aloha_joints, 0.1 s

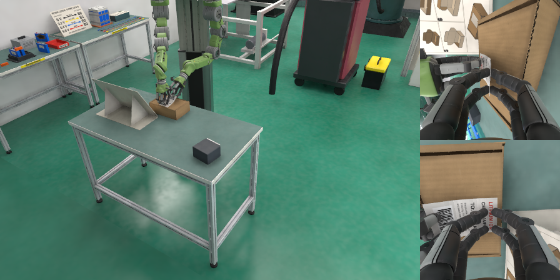R joints -15 40 30 17 32 -104 71, 647 -54 94, 1 -1 -100, 92 -39 1, 5, tips 19 -10 147, 18 11 146, -18 10 147, -18 -11 146. L joints -24 -27 46 77 11 -46 13, 566 -16 109, 76 -33 -56, -51 22 -83, 0, tips 18 5 146, 18 -6 146, -18 -6 146, -18 5 145. Torso joints 766. Base. Camera 2547 658 1182, -80 -17 -58, -18 98 -3
[-0.420, -0.467, 0.797, 1.343, 0.199, -0.805, 0.224, 0.00, 0.018, 0.005, 0.146, 0.018, -0.006, 0.146, -0.018, -0.006, 0.146, -0.018, 0.005, 0.145, -0.254, 0.696, 0.524, 0.296, 0.559, -1.824, 1.233, 0.04, 0.019, -0.010, 0.147, 0.018, 0.011, 0.146, -0.018, 0.010, 0.147, -0.018, -0.011, 0.146, 0.766, 0.000, 0.000, 0.000]

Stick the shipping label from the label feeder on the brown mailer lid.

[-0.417, -0.464, 0.797, 1.340, 0.203, -0.805, 0.220, 0.00, 0.018, -0.006, 0.140, 0.018, 0.011, 0.137, -0.018, 0.011, 0.136, -0.018, -0.011, 0.137, -0.257, 0.690, 0.496, 0.305, 0.542, -1.782, 1.217, 0.04, 0.018, -0.010, 0.146, 0.018, 0.011, 0.147, -0.018, 0.010, 0.147, -0.018, -0.010, 0.147, 0.766, 0.000, 0.000, 0.000]
